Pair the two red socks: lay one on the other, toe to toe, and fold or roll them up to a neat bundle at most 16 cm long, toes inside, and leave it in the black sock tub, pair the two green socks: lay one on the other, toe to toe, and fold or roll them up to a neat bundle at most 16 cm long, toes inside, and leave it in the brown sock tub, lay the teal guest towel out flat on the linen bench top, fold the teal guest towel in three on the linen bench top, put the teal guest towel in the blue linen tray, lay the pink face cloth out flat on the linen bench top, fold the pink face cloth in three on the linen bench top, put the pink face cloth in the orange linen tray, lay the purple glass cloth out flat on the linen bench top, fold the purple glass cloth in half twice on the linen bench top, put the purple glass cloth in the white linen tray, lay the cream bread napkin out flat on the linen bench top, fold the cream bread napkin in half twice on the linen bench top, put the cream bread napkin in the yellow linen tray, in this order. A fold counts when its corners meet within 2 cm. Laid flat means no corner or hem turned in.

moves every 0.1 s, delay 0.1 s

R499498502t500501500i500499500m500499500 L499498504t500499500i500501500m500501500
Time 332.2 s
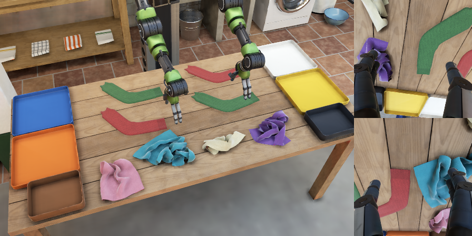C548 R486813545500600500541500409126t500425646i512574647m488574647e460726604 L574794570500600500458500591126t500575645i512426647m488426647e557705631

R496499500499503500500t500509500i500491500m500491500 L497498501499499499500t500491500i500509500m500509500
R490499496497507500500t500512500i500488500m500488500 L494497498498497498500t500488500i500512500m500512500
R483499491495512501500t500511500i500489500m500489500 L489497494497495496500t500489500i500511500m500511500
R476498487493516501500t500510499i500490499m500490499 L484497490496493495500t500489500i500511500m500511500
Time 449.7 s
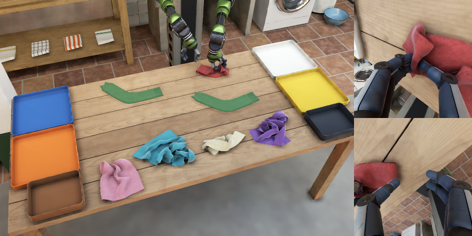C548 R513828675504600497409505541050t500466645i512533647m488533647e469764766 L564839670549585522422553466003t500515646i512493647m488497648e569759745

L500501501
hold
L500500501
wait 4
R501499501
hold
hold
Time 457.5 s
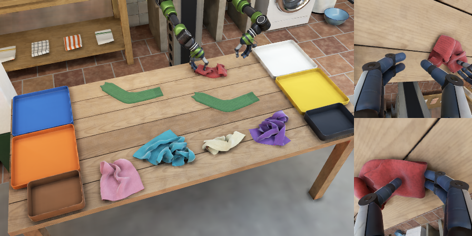C548 R529843670518598492410520539042t500470645i512529647m488529647e470766757 L593823677477597490411475461029t500524646i512478647m488477647e586766768

R500502500502500504500t500505500i500495500m500495500
R500501501501500504500t500505500i500495500m500495500
R500501501501500502500t500505500i500495500m500495500
Rt500505500i500495500m500495500
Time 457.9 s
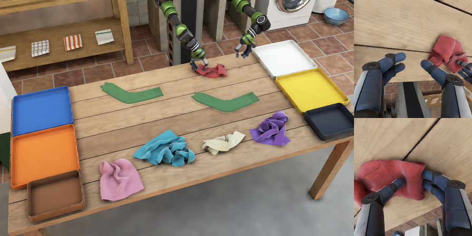C548 R529844669513599494409515539032t500475646i512524647m488524647e470767755 L593823677477597490411475461029t500524646i512478647m488477647e586766768

Rt500505500i500495500m500495500
Rt500506500i500495500m500495500
Rt500506500i500495500m500494500
Rt500506500i500495500m500494500
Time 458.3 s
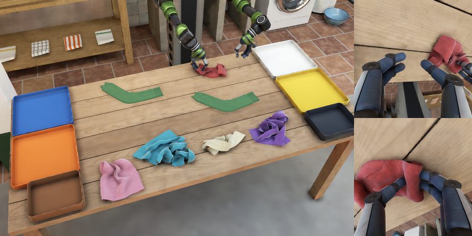C548 R529844669513599494409514539022t500479646i512519647m488518647e470767755 L593823677477597490411475461029t500524646i512478647m488477647e586766768

Rt500507500i500495500m500494500
Rt500502499i500495500m500494500
Ri500494500m500494500
Ri500494499m500494499
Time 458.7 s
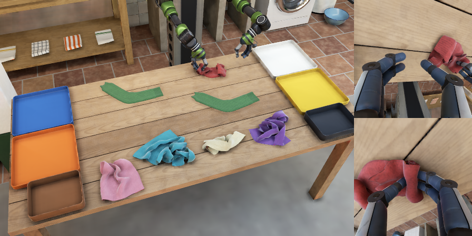C548 R529844669513599494409514539013t500483646i512514647m488512647e470767755 L593823677477597490411475461029t500524646i512478647m488477647e586766768

Ri500494499m500493499
Rt500501500i500494500m500494500
Rt500501500i500494500m500494500
Ri500494499m500493499
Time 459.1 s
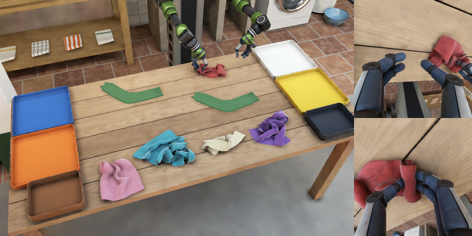C548 R529844669513599494409514539010t500481646i512509648m488507648e470767755 L593823677477597490411475461029t500524646i512478647m488477647e586766768

Ri500492499
Rt500504499i500496498m500496498
Rt500508497i500494497m500494497
Rt500511496i500492496m500492496
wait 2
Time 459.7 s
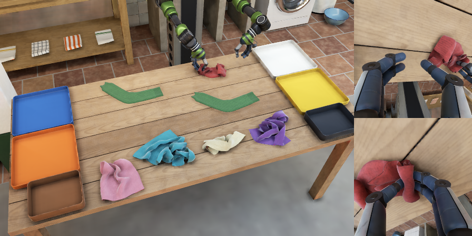C548 R529844669513599494409514540007t500481646i512506647m488504647e470767755 L593823677477597490411475461029t500524646i512478647m488477647e586766768

Ri500493497
hold
R499499501500500501500 L502498501
R500496501501499502500 L508495501500499500500
R502492500502498504500 L516491502500498501500
R504485498503497506500 L524487504499496501500
R509480495503495509500 L528485507499495502500
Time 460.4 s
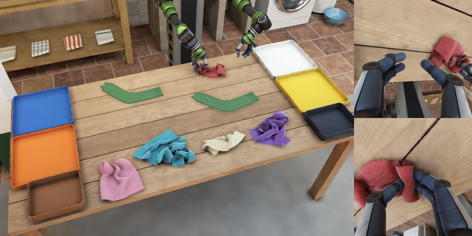C548 R529843670511599495409512539006t500481645i512505647m488504647e470767754 L595822677477597490412475460029t500524646i512478647m488477647e586766768

R514475493504492512500 L528486509499496502500
R519474493504489515500 L526488510499498502500
R523473491505488516500 L523489510499500502500
R526475490504487516500 L521490510499500503500
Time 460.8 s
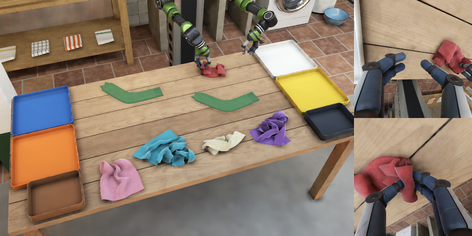C548 R533836668499600499405499532006t500482645i512505647m488504647e473768747 L604818680475596488414472457029t500524646i512478647m488477647e588766768

R528479490504485515500 L520491510499500503500
R529483492503484515500 L519491510499500503500
R529486494502483514500 L518491510499500502500
R529488495502483514500 L517491509499500502500
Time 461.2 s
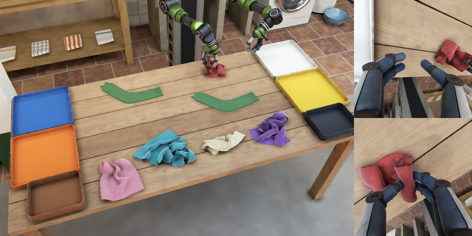C548 R541829665482598502403482516006t500482645i512505647m488504647e481768735 L611815683472595486415469457029t500524646i512478647m488477647e590766768

R529490496501482513500 L517492509499500502500
R529493498501482513500 L517492508499500502500
R530496501500481512500 L517492509499500502500
R532499505499481512500 L517491508499500502500
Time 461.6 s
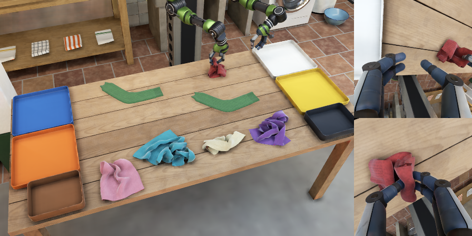C548 R550826663467594498406467497005t500482645i512505647m488504647e491766726 L616813685470594485416466458029t500524646i512478647m488477647e592765768

R534503508498481512500 L517491509499500502500
R534507510498482511500 L516492508499500502500
R533512512498483510500 L514493508499500502500
R528517511498486508500 L511494506
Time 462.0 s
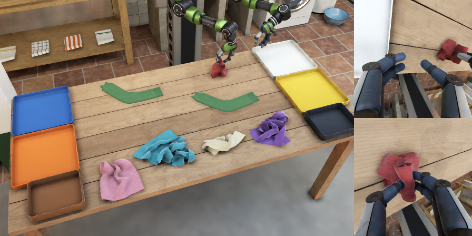C548 R560827665455589488414454478005t500482645i512505647m488504647e502763721 L622810688468593484417464458029t500524646i512478647m488477647e595765767

R520522509499490505500 L507495504
R511523506499494503500 L503497502
R504521503 L501498501
R499516501
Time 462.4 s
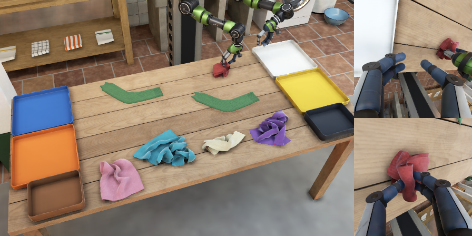C548 R568833667451585481421447469005t500482645i512505647m488504647e510760719 L625809689467593483417463458029t500524646i512478647m488477647e597765767

hold
R498504500500499500500
hold
hold
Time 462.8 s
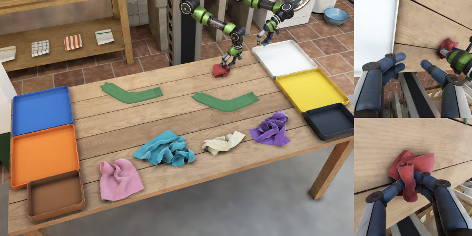C548 R568837668450584480422446468005t500482645i512505647m488504647e511759718 L625808689467593483417463458029t500524646i512478647m488477647e597765767

hold
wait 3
R497500500 L497499500
hold
hold
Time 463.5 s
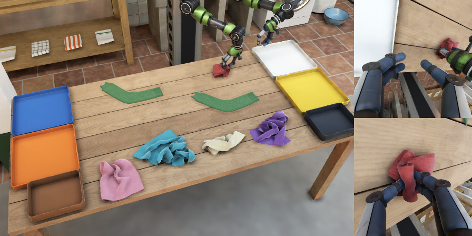C548 R568837667450584479422446468005t500482645i512505647m488504647e511759718 L625809689467593483417463458029t500524646i512478647m488477647e597765767

hold
L499499501
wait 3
R500498501501500496500t500507498i500495497m500495497
R501497501503500493500t500500499i500505499m500505499
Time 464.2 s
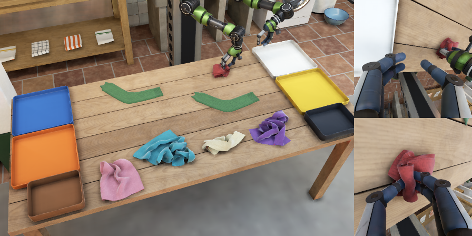C548 R568838667450584479422446468005t500482645i512505647m488504647e511759718 L625808689467593483417463458029t500524646i512478647m488477647e597765767

R500497501503500493500t500492500i500517500m500518500
Rt500489500i500521500m500522500
Rt500489501i500520500m500522500
R499499501t500494501i500510500m500512500
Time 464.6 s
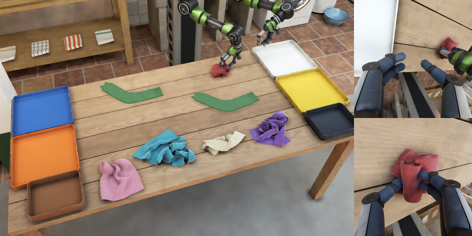C548 R568837668456588482419452466030t500474645i512521647m488521647e508761719 L625808689467593483417463458029t500524646i512478647m488477647e597765767

Rt500498500m500504500
hold
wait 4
R501499501501500497500
R503498502502500493500
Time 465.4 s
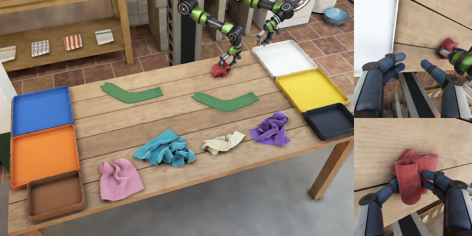C548 R568837668456588482419453466040t500471645i512528647m488528647e508761719 L625808689467593483417463458029t500524646i512478647m488477647e597765767

R505496504504500488500
R507494505506500484500
R508489505508500481500
R507484505508500480500
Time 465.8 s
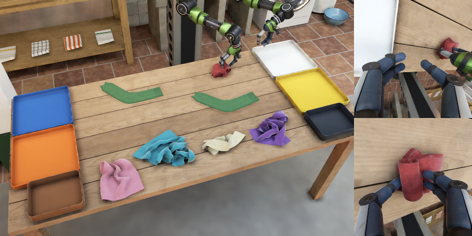C548 R570836669466593485414463464040t500471645i512528647m488528647e505762720 L625808689467593483417463458029t500524646i512478647m488477647e597765767

R502477502508502480500
R495471499507503481500
R484467494506504483500
R475467489505505485500
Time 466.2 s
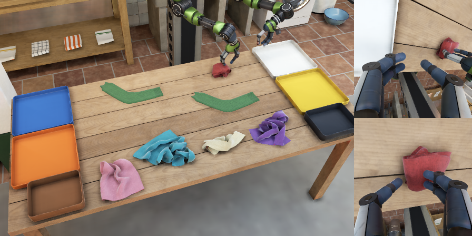C548 R572830670486599494408485463040t500471645i512528647m488528647e498764722 L625808689467593483417463458029t500524646i512478647m488477647e597765767

R467472485504506488500
R462478482503506492500
R459483480502506495500
R458486478501505496500
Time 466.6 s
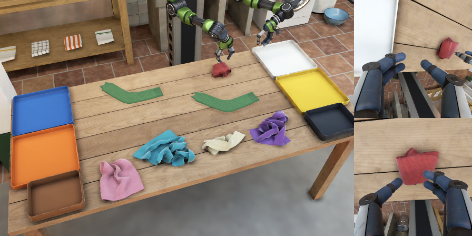C548 R564821665501600500405501469040t500471645i512528647m488528647e490766725 L625808689467593483417463458029t500524646i512478647m488477647e597765767

R457488478501505497500
R457490477501505497500
R457491477501505497500
R456492477501504498500
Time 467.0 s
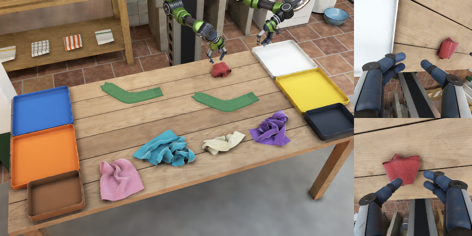C548 R551817658506600501404506474040t500471645i512528647m488528647e485767726 L625808689467593483417463458029t500524646i512478647m488477647e597765767

R456493477500504498500
R456493477500504499500
R458494479500504499500
R462496480500504499500
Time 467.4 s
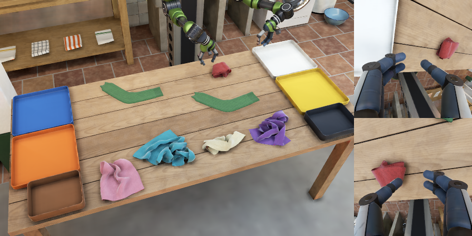C548 R537814650509600502403509479040t500471645i512528647m488528647e483767726 L625808689467593483417463458029t500524646i512478647m488477647e597765767

R469497484
R476498488500503500500
R485499492500502500500
hold
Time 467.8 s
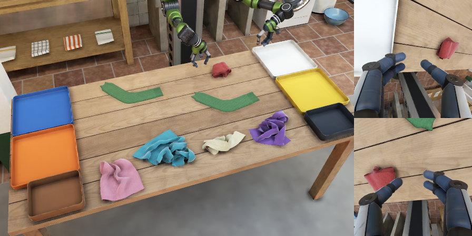C548 R527813644510599502402510483040t500471645i512528647m488528647e482767724 L625808689467593483417463458029t500524646i512478647m488477647e597765767

hold
hold
R499499501
hold
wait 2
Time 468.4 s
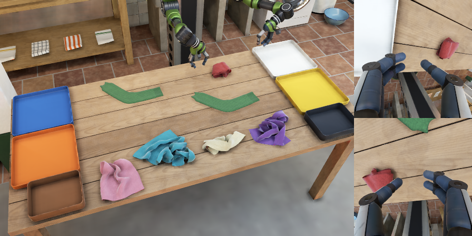C548 R525813643510600501402510484040t500471645i512528647m488528647e481767723 L625808689467593483417463458029t500524646i512478647m488477647e597765767

hold
R500499502
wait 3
L490499498499501499500t500504500i500496500m500496500
L480499494498502497500t500512500i500487500m500488500
L465500490497503494500t500520500i500479500m500480500
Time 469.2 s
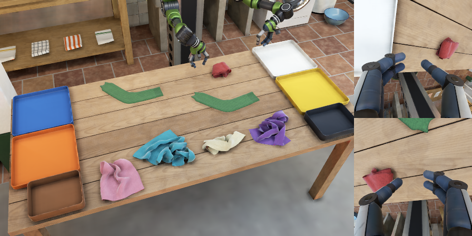C548 R525813643510600501402510484040t500471645i512528647m488528647e481767723 L624808689467593483417463459033t500526646i512476647m488476647e596765767

L454502487496504491500t500525500i500474500m500475500
L447504486496504489500t500527500i500473500m500472500
L445505486496505489500t500527500i500475500m500474500
L445506486495505489500t500521500i500476499m500476499
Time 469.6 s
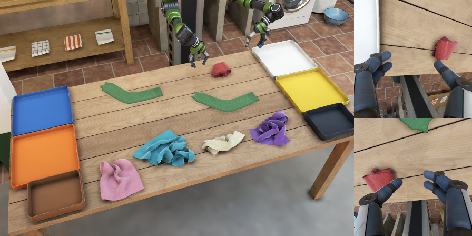C548 R525813643510600501402510484040t500471645i512528647m488528647e481767723 L610809684476595481412470464091t500555646i512447647m488447648e589766770

L446508487495505489500t500514500i500483499m500484499
L445510487495505489500t500508499m500491499
L445511487495505489500
L445512487494505489500
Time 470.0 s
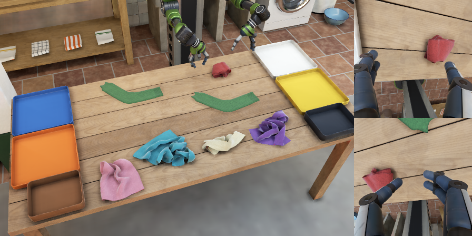C548 R525813643510600501402510484040t500471645i512528647m488528647e481767723 L593812679487597478407481470126t500574646i512426646m488426646e583768775

L445513488494505489500t500501500
L447517488493505489500
L449521489492505490500
L454524491492505491500
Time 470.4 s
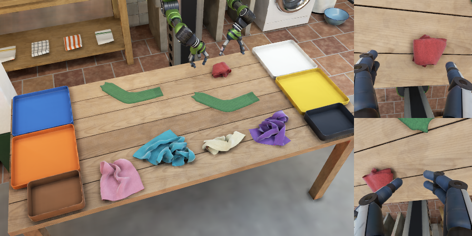C548 R525813643510600501402510484040t500471645i512528647m488528647e481767723 L576817674498596473403491476126t500575646i512426646m488426646e579768779

L459525492492504492500
L467521494493503494500
L475517496495503495500
L485511498
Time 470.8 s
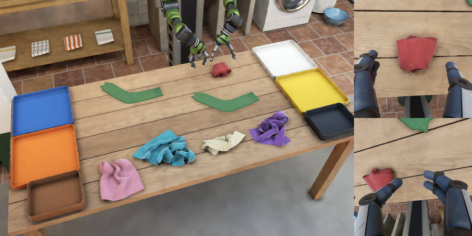C548 R525813643510600502402510484040t500471645i512528647m488528647e481767723 L563825671506594465402499480126t500575646i512426646m488426646e578768780

L492505499498501499500
hold
hold
hold
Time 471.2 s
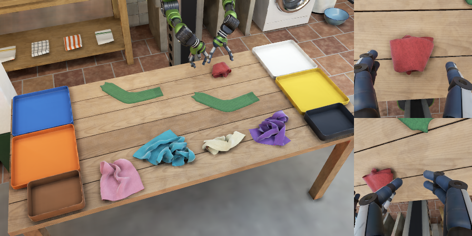C548 R525813643510600502402510484040t500471645i512528647m488528647e481767723 L560827670507593463402500482126t500575646i512426646m488426646e578768780

R500500501
hold
L501500501
L502500501
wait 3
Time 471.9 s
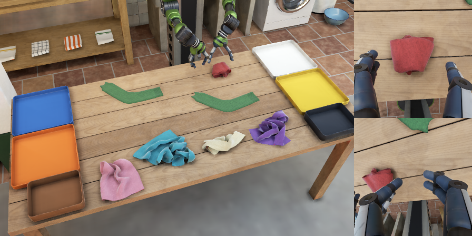C548 R525813643510600502402510484040t500471645i512528647m488528647e481767723 L561827670507593463402500482126t500575646i512426646m488426646e578768780

R500499501 L500503500
L500508498
L500514495
L501519492
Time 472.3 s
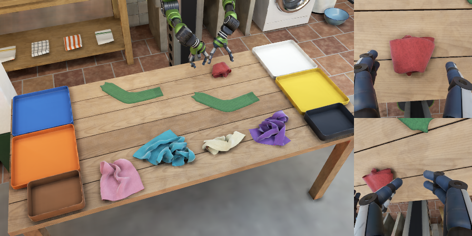C548 R525813643510600501402510484040t500471645i512528647m488528647e481767723 L561829670507593463402500482126t500575646i512426646m488426646e578768780

L501523491
L501525492
L501525493
L501525494
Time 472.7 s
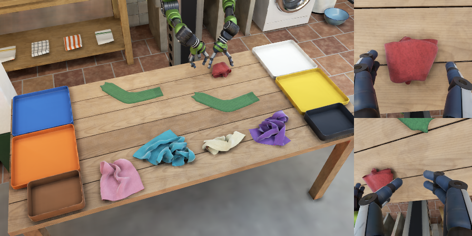C548 R525813643510600502402510484040t500471645i512528647m488528647e481767723 L561836667507593463402500482126t500575646i512426646m488426646e577768776

L501521496
L501515497
L500509499
hold
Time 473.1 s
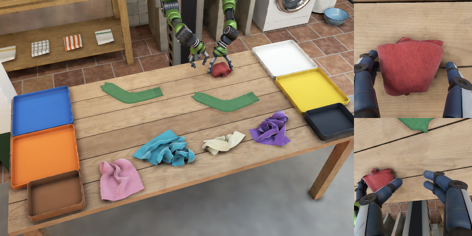C548 R525813643510600501402510484040t500471645i512528647m488528647e481767723 L561843665507593463402500482126t500575646i512426646m488426646e577767772

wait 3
Lt500502498i500499499m500499499
Lt500493503i500506502m500506502
Lt500492503
Lt500492503i500506502m500506502
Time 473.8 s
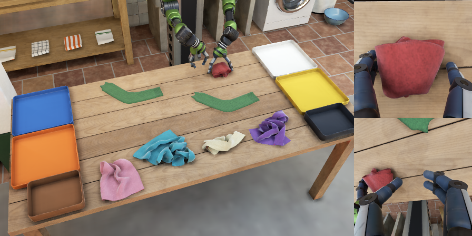C548 R525813643510600502402510484040t500471645i512528647m488528647e481767723 L561843665507593463402500482126t500575645i512426646m488427646e577767772

Lt500492503i500506502m500506502
Lt500493502i500506502m500506502
Lt500494502i500506502m500506502
Li500506502m500506502
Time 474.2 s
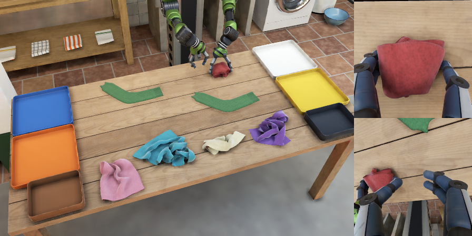C548 R525813643510600502402510484040t500471645i512528647m488528647e481767723 L561843665507593463402500482113t500564650i512434649m488434649e577767772

Lt500498500i500506501m500506501
Li500506501
Lt500499500i500506501
Lt500497500i500506501
